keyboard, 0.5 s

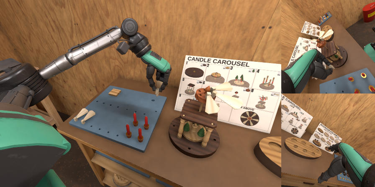R 540 177 -57, 15 97 20, 57 -25 78, 96, tips 15 -12 123, 21 106 124, 4 106 125, -13 107 122, -28 104 102. L 52 267 402, -2 100 0, -96 -2 27, 1, tips 15 -35 124, 16 -57 125, 7 -45 63, -10 -43 56, -22 -42 51. Base. Head 36 32. Camera 509, -3 58 81, 100 5 0

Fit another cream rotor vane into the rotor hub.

L> d123 r41 s10 i1 q2 j1 x1
